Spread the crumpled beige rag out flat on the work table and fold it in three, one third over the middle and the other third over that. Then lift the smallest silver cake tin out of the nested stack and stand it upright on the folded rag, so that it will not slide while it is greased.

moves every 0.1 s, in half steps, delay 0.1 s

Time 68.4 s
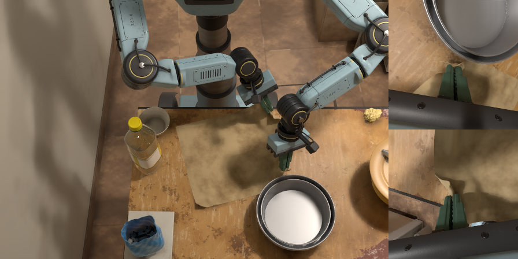C563 R533853440538590478408533478002e439790439 L542853393495594465419476446002e603781452

R462484488532572487500 L463486498514432522500
R460488488532570487500 L461490496514432522500
R458498488528564487500 L461496494513438518500
R458508488525554490500 L461506494512446514500
R456520489519540495500 L459520494512462510500
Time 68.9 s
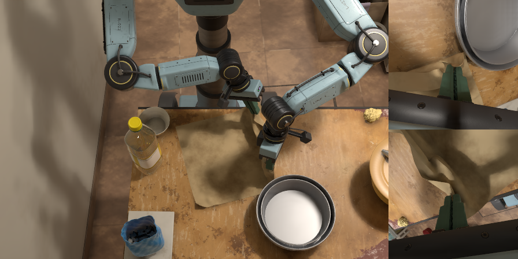C563 R522850437535591480421541547002e427798443 L532850391496596474472474408002e593787446

R456532489514526498500 L458532492511476504500
R460538492508514499500 L462538492510486502500e450514479
R467542493504508501500 L469542493508492501500
R475544498502504502500 L479542493504496501500
R486540500 L489540496504498499500
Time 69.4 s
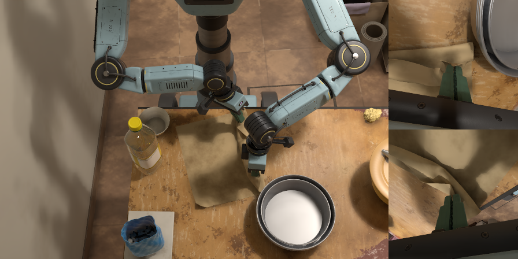C563 R511860435533593483433536564002e418803447 L522860389496598482490482402002e581792442

R492524501 L495524497502500500500
L498508498
hold
R502500500502500500500
hold
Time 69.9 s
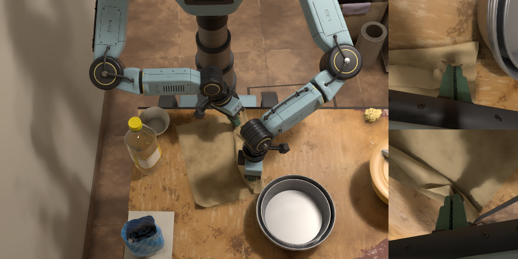C563 R509864435533593483432536565002e417804448 L521864389496599483490483402002e579793442

hold
R516484500493490497500 L517486507504508497500
R532470499487480496500 L533472515507516493500
R538466500485476496500 L539468516509518493500
R536466498485476494500 L539470518511516492500
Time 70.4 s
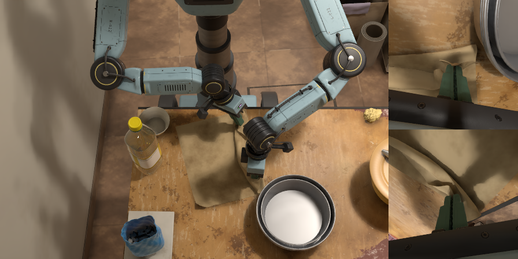C563 R514860435537591481427540556002e420802446 L525860391498599487482487402002e584790443

R534466497485476494500 L537470516511516492500
R526472500487482494500 L528474514511514494500
R504488501495498491500 L507488503510502496500
R480504501502512488500 L480504491510490496500
R463514498506520487500 L466514487509484495500
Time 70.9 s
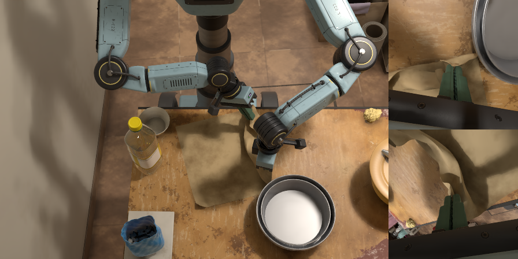C563 R519854434545586478425550542002e419801446 L531854393503600497474497403002e584787441

R461516498508522487500 L463516485507482495500
R464516502510522486500 L467518485506482497500
R466518501510522488500 L469518485504482497500e453502487
R466522501513522490500 L472520486502482498500
R466524501513522494500 L472522486500482500500
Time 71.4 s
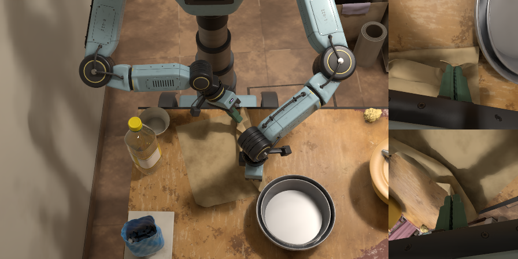C563 R509858434550583475442554561002e406807454 L522859389506600503491504400002e570789437

R468524501513522494500 L474524486498482500500
R472520500513520494500 L476522488498484500500
R482512501508512497500 L485514492
R494504501 L495504497498498500500
hold
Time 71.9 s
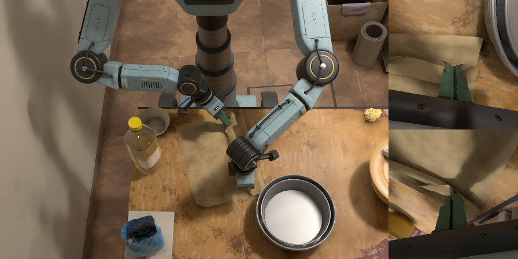C563 R502863435550583475455550574002e401809459 L516864386506600503503503400002e563791437

hold
hold
hold
hold
hold
R502498500500498500500 L502496500500502500500
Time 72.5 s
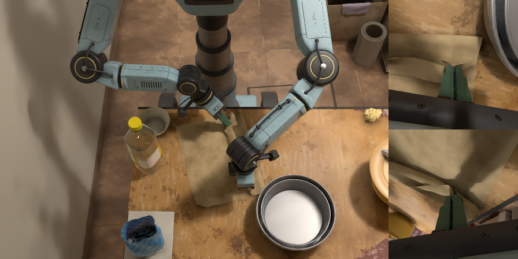C563 R502863435550583475455550574002e401809459 L517864386506600503503503400002e563791437

R518486501493486505500 L515484504492514503500
R537472504485472510500 L531470507487526506500
R546466507482466513500 L542464510483534507500
R546468507480462513500 L540466508483540507500
R544476507476454516500 L538474508484548500500e568478518
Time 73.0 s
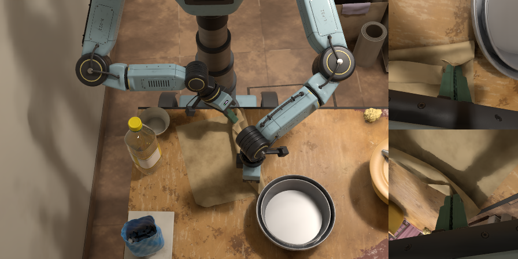C563 R509858435549584476440553560002e408806453 L522858387502600493486494401002e576789439

R546484507473448520500 L541482506483556497500e562476519
R548488509469446523500 L544486507485562492500
R550490510469444523500 L546488507484564490500
R549496513469440523500 L543494505484564488500
R546502511469438521500 L543502503483564484500
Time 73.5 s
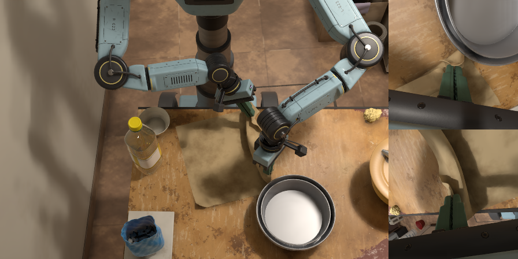C563 R523853438544587477411545502002e428793440 L535853390497597477432481429002e596783447

R545510513469438521500 L540512500483562482500
R545518513469436521500 L538520500483560482500e532490521
R543522514471436521500 L538522500483558482500e532488521
R540522512473440518500 L538522498483556482500e530488522
R538526508476452516500 L534528497487546484500e519498517
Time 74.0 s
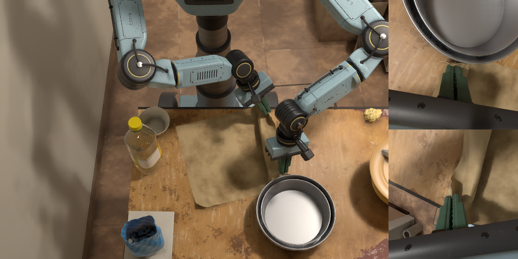C563 R536857442540589477423519440002e447784438 L546857390495593464402488482002e605780453

R533530507482462513500 L530532495490534485500
R529532506485470510500 L527534494492526489500
R525530506489476508500e533516515 L525532494495522491500
R517524503495486505500e516524514 L517526495495514495500
R508514501496494503532e504522510 L510518496497506496532
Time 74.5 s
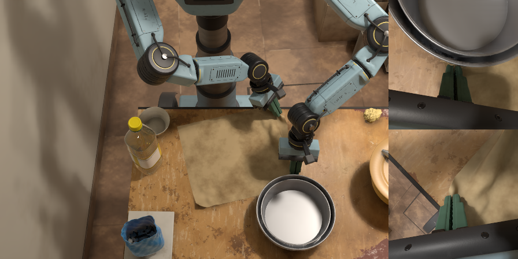C563 R544866444538589476444501417002e458786441 L554866389494590458401499512003e607782455

R504506499498498500500 L504508497500502498500
hold
hold
hold
hold
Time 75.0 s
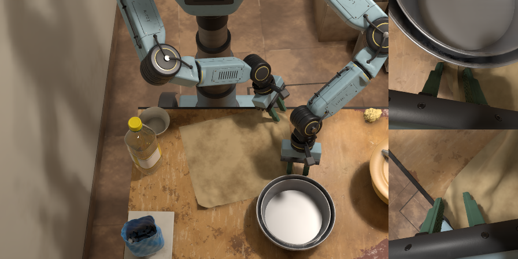C563 R545867444538589476446500416034e458787442 L554867389494590457401500513035e607782455

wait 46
R500496500 L500496502
R500474500 L502478512500502500500
R500454500500496500500 L505458519502506498500
R502460502500486502500 L507462519510524486500
R507474503501476504500 L510476513516546475500
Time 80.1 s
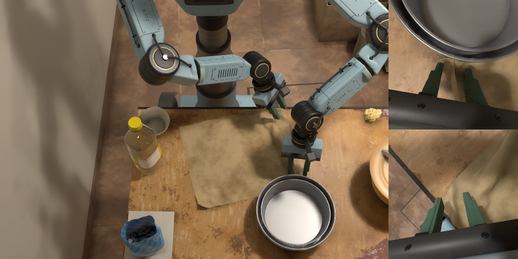C563 R545860444539589476448500415034e457782440 L555861392494591459402502518035e609778457

R509488503503468506500 L511488506523564468500
R510496502503464504500 L513496506529574467500e474468466
R511500504500460502500 L515498506532580471500e470470464
R509500505500460502500 L515496506532582475500
R509498503500460500500 L515496506533584481500
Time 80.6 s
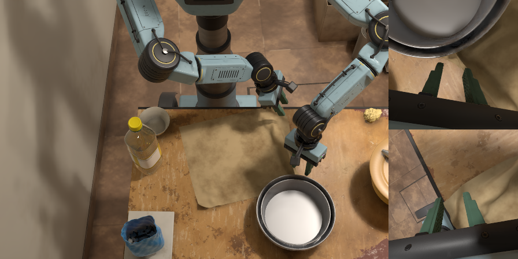C563 R547858445541591489475500403034e458777439 L558859393501598481430514570035e605771450

R510498502500462500500 L515496504532578485500
R506500501500476500500 L508496501521548493500
R502500502 L502498502508518497500
hold
hold
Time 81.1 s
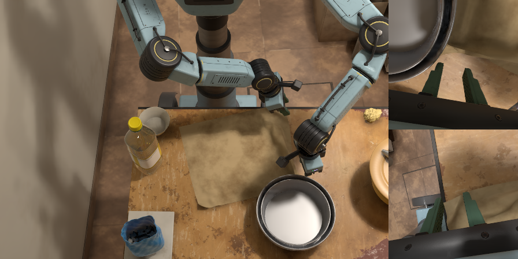C563 R549858445542591500501500400034e459775439 L561858394507600502477500597035e599770445

R499510496500502500496 L499510492499488504466
R501518494 L498522486497478509500
R503522493500502500500 L498526484497478509500
R503522493 L498524486497482507500
R501520496500502498500 L496524488499486504500
